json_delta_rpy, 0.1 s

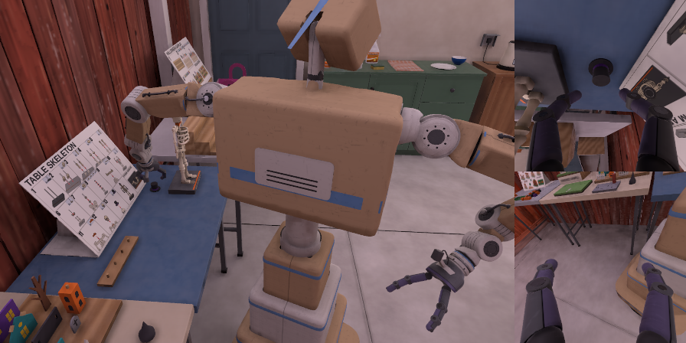R -113 -323 152, -65 56 -51, 74 62 -26, 126, tips 0 -74 146, 0 74 147. L 199 752 63, 42 27 -87, -55 84 0, 57, tips 0 37 146, 0 -37 147. Base. Camera -763 -207 881, 77 36 -53, 42 -91 -1

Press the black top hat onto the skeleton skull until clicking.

{"right": {"position": {"x": -0.2, "y": -0.3, "z": -0.1}}, "left": {"position": {"x": 0.1, "y": 1.0, "z": -7.0}, "grip": 0.38}}
